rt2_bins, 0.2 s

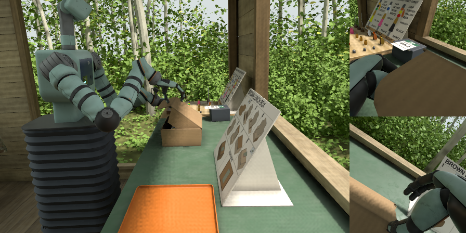R 495 -123 212, 20 21 -96, 97 -19 17, 50, tips 13 8 104, 18 70 105, 3 71 105. L 506 116 114, 72 -40 -57, -49 -87 -1, 0, tips 16 -34 103, 18 -45 106, 6 -44 105. Base. Camera 505 -1352 434, -1 97 -24, 100 0 -6

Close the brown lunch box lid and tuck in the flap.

0 127 149 130 113 137 146 97 128 128 128 128 128 128 128 128 128 128 128 128 128 128 128 255 128 128 128 128 128 128 128 128 128 128 128 128
